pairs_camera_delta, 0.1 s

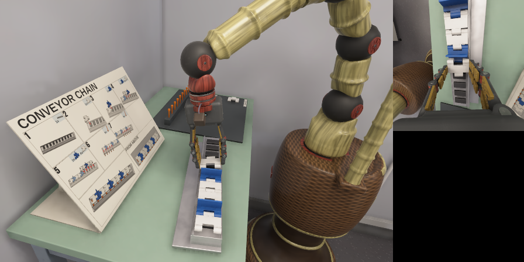R 40 78 664, 13 86 49, -99 6 15, 57. Camera 485, 6 -86 -51

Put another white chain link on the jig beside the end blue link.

position x=+0 y=+2 z=+2 grip=-13
